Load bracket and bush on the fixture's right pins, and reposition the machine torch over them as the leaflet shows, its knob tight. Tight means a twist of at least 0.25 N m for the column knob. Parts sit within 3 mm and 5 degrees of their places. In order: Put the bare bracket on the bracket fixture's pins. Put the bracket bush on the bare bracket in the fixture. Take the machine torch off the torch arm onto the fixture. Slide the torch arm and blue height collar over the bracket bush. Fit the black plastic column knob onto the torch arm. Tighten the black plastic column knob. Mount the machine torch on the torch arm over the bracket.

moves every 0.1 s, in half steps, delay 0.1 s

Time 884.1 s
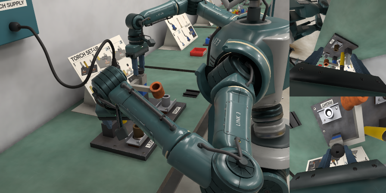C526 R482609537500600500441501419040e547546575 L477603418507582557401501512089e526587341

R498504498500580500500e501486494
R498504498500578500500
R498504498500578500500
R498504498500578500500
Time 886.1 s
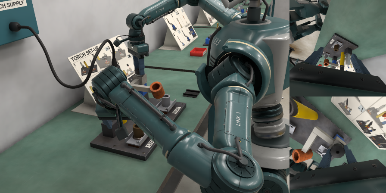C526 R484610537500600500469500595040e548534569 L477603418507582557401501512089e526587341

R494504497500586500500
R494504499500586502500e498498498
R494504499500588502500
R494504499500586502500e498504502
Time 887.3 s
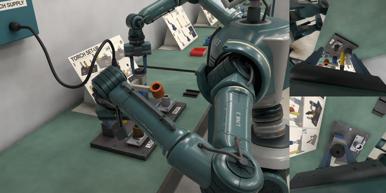C526 R483610536500600500600500493040e547532567 L477603418507582557401501512089e526587341

R496504502500588500500
R496504502500584500500
R496504502502568500500
R496504502500550500500
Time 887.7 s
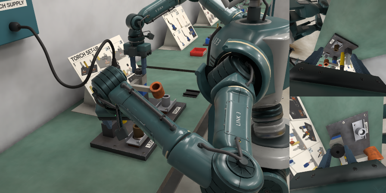C526 R482610536500600500581500442040e547530565 L477603418508582557401501512089e526587341

R496504502500528502500
hold
hold
R498504502500500500515
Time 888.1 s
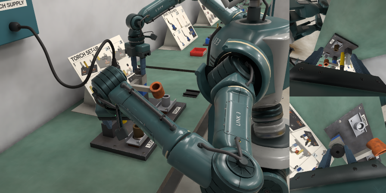C526 R482610536500600500570500428040e547529564 L477603418508582557401501512089e526587341

R498504502500500500514
R498504500
hold
hold
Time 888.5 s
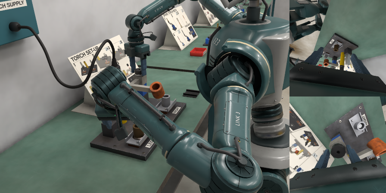C526 R482610536500600500570500428054e547529564 L477603418508582557401501512089e526587341

hold
R500500500500478500500
R500500500500454500500
R500500500500428500500
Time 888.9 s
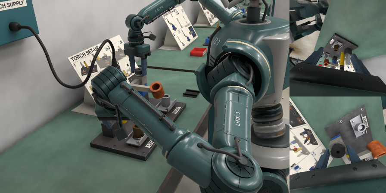C526 R482610536500600500577500437054e547529564 L477603418508582557401501512089e526587341

R500500500500408500500
R500500500500400500500
R500500500500400500500
R500500500500400500500
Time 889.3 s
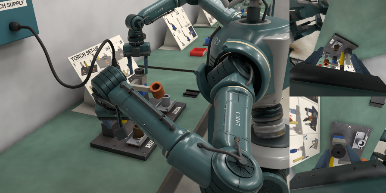C526 R483610536500600500600500509054e547535569 L477603418508582557401501512089e526587341

R500500500500398500500
R500500500500398500500
R500500500500400500500
R502500500500398500500
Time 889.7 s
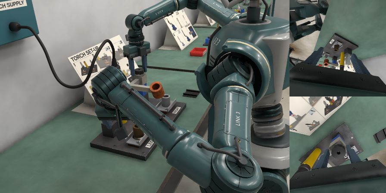C526 R483610536500600500565500576054e547540572 L477603418508582557401501512089e526587341

R500500500500398500500e501514508
R500500500500400500500
R500498500500400500500
R502500500500400500500
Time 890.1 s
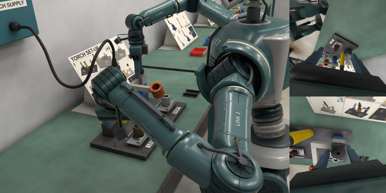C526 R483610537500600500493500600054e547544574 L477603418508582557401501512089e526587341

R500502500500400500500
R500500500500398500500e498512504
R498500500500398500500
R500500500500400500500
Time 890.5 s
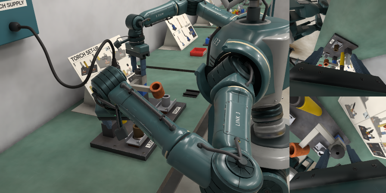C526 R483610537500600500426500568054e546547575 L477603418508582557401501512089e526587341

R500502500500400500500
R500500500500398500500e500510504
R500500500500398500500
R500500500500398500500
